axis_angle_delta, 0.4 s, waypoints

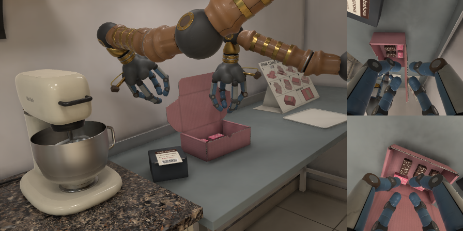R 673 15 1031, 14 -2 -99, 50 86 5, 34, tips 0 -27 179, 26 0 179, 0 27 179, -27 0 179. L 806 250 1112, -6 -57 -82, 76 50 -41, 32, tips 0 26 179, 25 0 179, 0 -26 179, -25 0 179. Base. Camera -85 955 1351, 73 -63 -27, -67 -74 -8

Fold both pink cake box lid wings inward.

right position: 1.9 0.0 8.0; rotation: -0.15 0.00 0.99 24.1; gripper: 3.4; thumb: 0.0 0.1 0.0; index: 0.0 0.0 0.0; middle: 0.0 -0.1 0.0; ring: 0.0 0.0 0.0
left gripper: 3.2; thumb: 0.0 0.0 0.0; index: 0.0 0.0 0.0; middle: 0.0 0.0 0.0; ring: 0.0 0.0 0.0
base: 0.0 0.0 0.0
